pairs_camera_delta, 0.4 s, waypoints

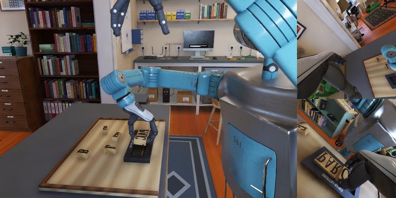R -27 138 793, -9 95 30, 99 12 -8, 40, tips 15 19 124, 21 74 125, 4 74 125. L -15 -161 512, 1 96 29, 96 -9 26, 96, tips 15 12 123, 21 -106 124, 4 -106 125. Base. Camera 1280, -1 -96 -29

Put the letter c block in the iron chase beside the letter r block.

R: position x=+3 y=+6 z=+6 rotation rx=-0.5 ry=+1.0 rz=-3.4 grip=-15 thumb thumb_x=+1 thumb_y=+18 thumb_z=-4 index index_x=+0 index_y=-12 index_z=-3 middle middle_x=+0 middle_y=-7 middle_z=-2 | L: position x=+0 y=+0 z=+0 | base forward=+0 left=+0 turn_left=+0.0
